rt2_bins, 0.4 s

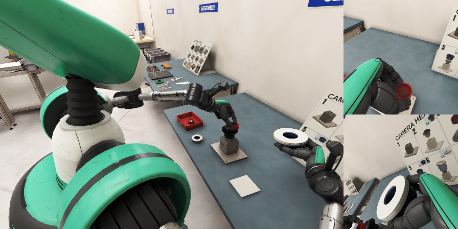R 580 -205 188, 19 97 -18, 98 -20 -8, 68, tips 17 13 125, 25 89 126, 4 103 125, -12 103 122, -28 101 104. L 563 -7 182, 24 -52 -82, -90 -44 2, 20, tips 15 -22 124, 15 -68 125, 7 -45 63, -10 -42 56, -22 -41 51. Base. Camera 18 -399 596, 47 73 -49, 81 -58 -8

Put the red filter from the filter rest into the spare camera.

0 128 128 128 128 128 128 114 128 128 128 128 128 128 128 128 128 128 128 128 128 128 128 142 152 117 127 129 135 242 128 128 128 128 128 128 128 128 128 128 128 128 128 128 128 128 128 128
